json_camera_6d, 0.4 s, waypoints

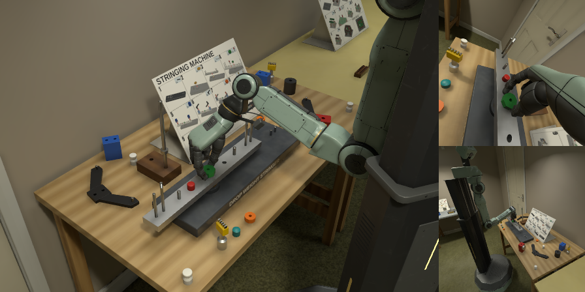R -32 64 1244, -1 80 59, -92 22 -31, 6, tips -2 39 149, 42 76 150, 8 54 84, -14 51 74. Base. Camera 895, 1 -81 -59
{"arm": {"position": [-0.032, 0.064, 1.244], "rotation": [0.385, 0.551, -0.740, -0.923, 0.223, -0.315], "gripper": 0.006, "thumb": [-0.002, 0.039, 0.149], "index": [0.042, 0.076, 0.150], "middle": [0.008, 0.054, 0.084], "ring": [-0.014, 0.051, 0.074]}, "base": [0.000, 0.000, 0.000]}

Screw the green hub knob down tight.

{"arm": {"position": [-0.032, 0.064, 1.244], "rotation": [0.385, 0.552, -0.740, -0.923, 0.223, -0.314], "gripper": 0.001, "thumb": [0.008, 0.041, 0.149], "index": [0.034, 0.070, 0.149], "middle": [0.008, 0.054, 0.083], "ring": [-0.013, 0.051, 0.074]}, "base": [0.000, 0.000, 0.000]}
